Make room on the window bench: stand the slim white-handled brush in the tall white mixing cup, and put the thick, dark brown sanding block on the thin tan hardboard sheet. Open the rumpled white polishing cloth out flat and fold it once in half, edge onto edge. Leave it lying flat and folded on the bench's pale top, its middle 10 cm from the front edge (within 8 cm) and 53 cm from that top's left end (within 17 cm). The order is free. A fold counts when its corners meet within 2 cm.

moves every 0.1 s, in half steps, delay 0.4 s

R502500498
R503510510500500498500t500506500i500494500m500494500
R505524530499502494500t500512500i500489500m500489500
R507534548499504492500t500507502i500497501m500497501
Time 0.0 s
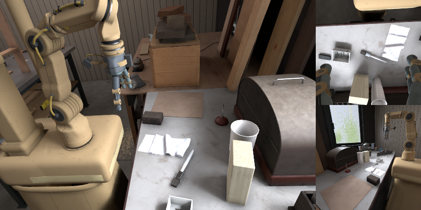C533 R470574376500600500505500600106t500437622i510562623m490562623e422534390

R508542557499504490500t500516503i500489503m500489503
R509546563501504490500t500500499i500498499m500498499
R509548567501506490500i500499499m500499499
R509550569501506488500t500496498i500502498m500502498
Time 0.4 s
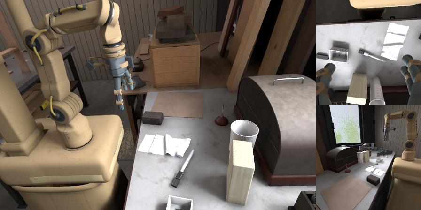C533 R471578380503600499507501600095t500445623i510554624m490554624e419534391

R509550569501504488500t500505500i500497500m500497500
R509550569501504488500t500521501i500484501m500484501
R511552571501504488500t500503500i500499500m500499500
R512554573501504488500t500494499i500503499m500503499
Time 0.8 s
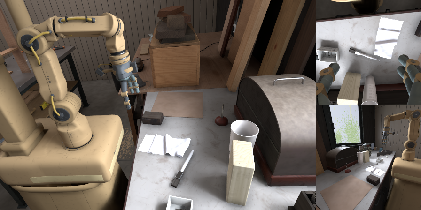C533 R473588395511599497511502599090t500447623i510552624m490552624e414533392

R510554577501506486500
R510558581501506486500
R511562585501504486500t500498499
R513560585503504486500
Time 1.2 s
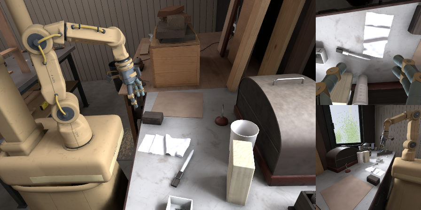C533 R475601414521598494515503599078t500455624i510547624m490547624e417534393

R510558581503504486500
R510556577501504486500
R512554575501504488500
R511554569503504490500
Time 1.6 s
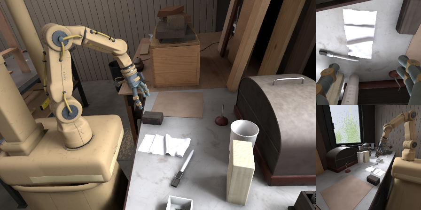C533 R478615433531595491520502598087t500449622i510550623m490550623e427536404

R511554565503504490500
R510560555501502490500
R507570546501502492500
R505570532501502494500
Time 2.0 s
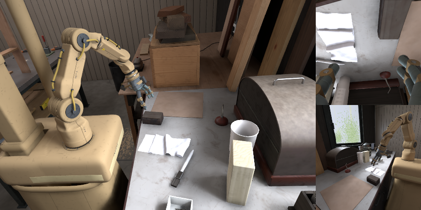C533 R480625448539592489523502597087t500449622i510550623m490550623e432542416

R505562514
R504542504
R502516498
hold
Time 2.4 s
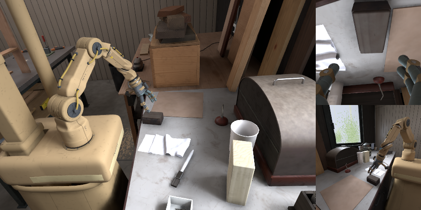C533 R481640460544589487526501597087t500449622i510550623m490550623e436553430

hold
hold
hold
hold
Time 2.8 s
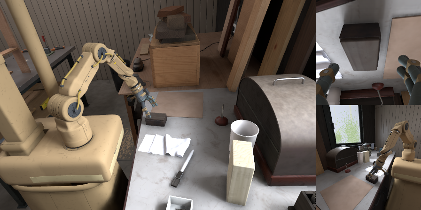C533 R481647461545588488526500597087t500449622i510550623m490550623e438559434

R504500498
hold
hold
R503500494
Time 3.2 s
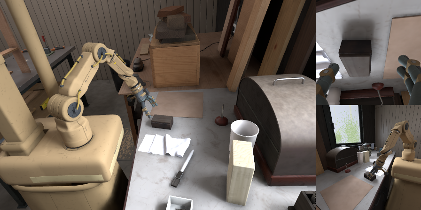C533 R482647461545588488526500597087t500449622i510550623m490550623e438559434

R516500482500502500500
R533502470500504500500
R548504457500506500500
R553510452500506498500
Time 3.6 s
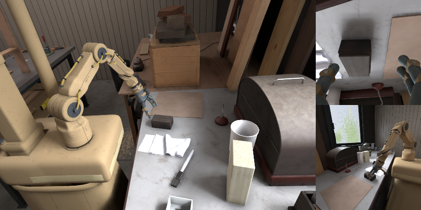C533 R482647461545588488526500597087t500449622i510550623m490550623e438559434

R536526464500504498500
R518544480
R507546493500502500500
R502538498
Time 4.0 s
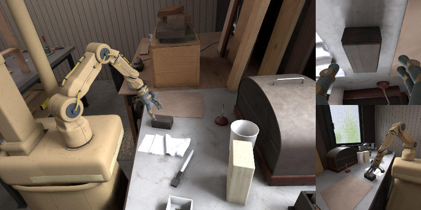C533 R490648454544589486529500596087t500449622i510550623m490550623e442559431

R500522498
hold
hold
hold
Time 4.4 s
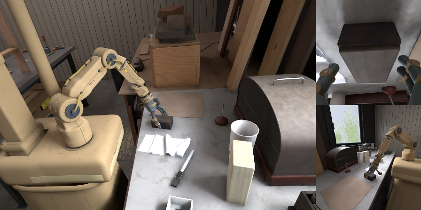C533 R494658450544588485531500595087t500449622i510550623m490550623e448566432

Rt500506500i500496500m500496500
hold
Ri500495500m500495500
Ri500495500m500495500
Rt500501500i500495500m500495500
Rt500502500i500495500m500495500
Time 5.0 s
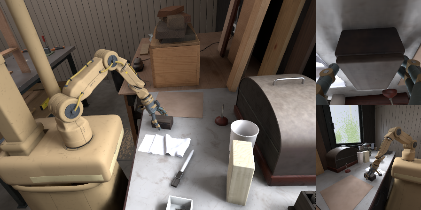C533 R494659450545588485531500595086t500450622i510550623m490550623e448566432

Rt500503500i500495500m500495500
Rt500503500i500495500m500495500
Rt500503500i500495500m500495500
Rt500504500i500495500m500495500
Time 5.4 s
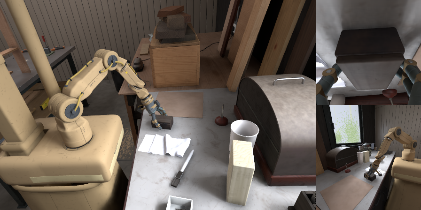C533 R494659450545588486531500595075t500454622i510544623m490544623e448566432

Rt500504500i500495500m500495500
Rt500504500i500495500m500495500
Rt500503500i500495500m500495500
Rt500504500
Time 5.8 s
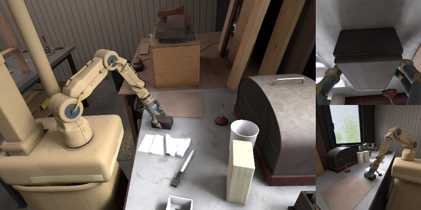C533 R494659450545588486531500595067t500457622i510538623m490539623e448566432

Rt500518498i500487498m500487498
Rt500531493i500478495m500478495
R500486500500498500500t500534491i500474494m500474494
R503462506500494500500t500536490i500472493m500472493
R505454528500482500500
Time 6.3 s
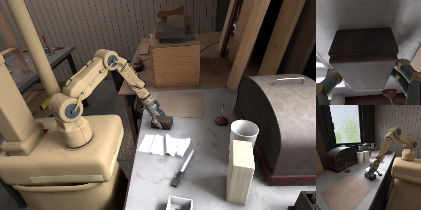C533 R494659450545588485531500595058t500461622i510533623m490534623e448566432

R510464559500464500500
R514480581500452500500
R517492587500448500500
R516496581502450500500
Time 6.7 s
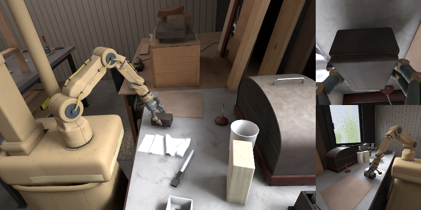C533 R494653452545588487527500596056t500463622i510533623m490533623e447564431

R513496571502456500500
R513498563502460500500
R512500555502464500500
R511510545502470500500
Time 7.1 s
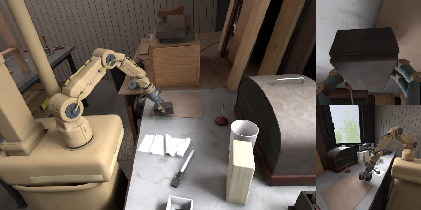C533 R497650470547588503492501600056t500463622i510533623m490533623e446565433

R508524535502478500500
R504534524502484500500
R503536510
R502528502
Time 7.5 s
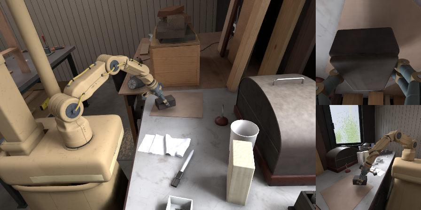C533 R500650484544588517463501593056t500463622i510533623m490533623e447572436

R502512498
R500502496
hold
hold
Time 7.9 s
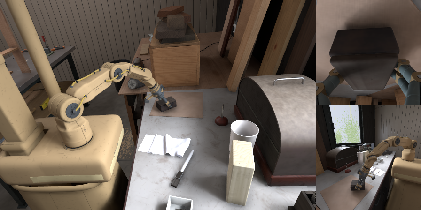C533 R500657489542588521455500589056t500463622i510533623m490533623e448582438

Rt500518497i500485498m500485498
Rt500499500i500499500m500499500
Ri500501500m500501500
Rt500499500i500502500m500502500
Rt500499500i500502500m500502500
Rt500498500i500502500m500502500
Rt500492500i500509500m500509500
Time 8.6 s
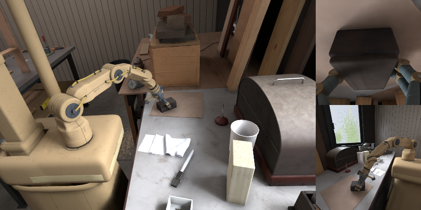C533 R500658489542588521455500589059t500461622i510534623m490534623e449583438

Rt500492500i500510500m500510500
Rt500495500i500508500m500508500
hold
hold
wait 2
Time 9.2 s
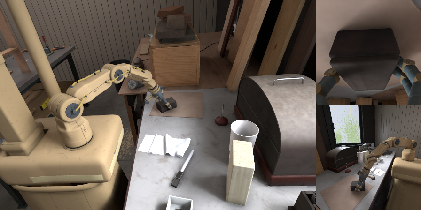C533 R500658489542588521455500589077t500453622i510544623m490544623e449583438

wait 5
R500472496t500508500i500495500m500495500
R500444496t500514500i500489500m500489500
R500424498i500488500m500488500
R499414494500502500500i500488500m500488500
R501418474500514504500i500495500m500495500
R503432451501528508500t500502500i500495500m500495500
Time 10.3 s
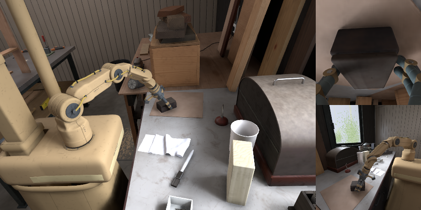C533 R500654489542588521455500589072t500457622i510543623m490543623e448578437

R503462429501540510500t500504500i500496500m500496500
R505488415501550512500t500501500i500499500m500499500
R506498407501556514500t500508499i500494499m500494499
R506502403502558516500t500502500i500498500m500498500
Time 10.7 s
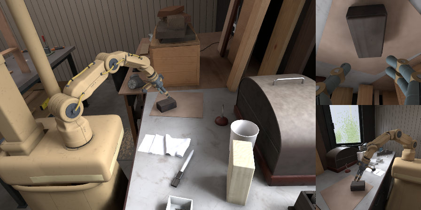C533 R500638487542589520459499591051t500467622i510532623m490532623e447569435

R504502403500558516500t500507499i500494499m500494499
R506500405499558514500t500499500i500501500m500501500
R506502403499558514500
R506502403502558516500t500497501
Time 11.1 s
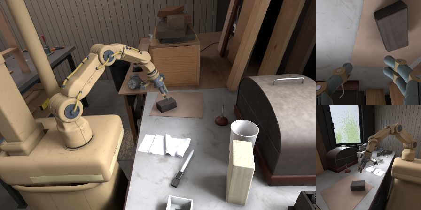C533 R501632469539592508493495600045t500470622i510529623m490529623e447559428

R506500403502558516500
R506502403501558514500
R506502403505556510500
R506500401509556507500
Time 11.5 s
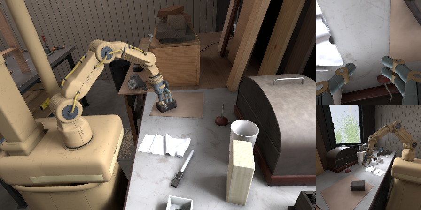C533 R502633445526596493542495591040t500472622i510527623m490527623e450554418

R506500401511558507500
R504502401511558505500
R506502401510558503500
R506502403512558503500
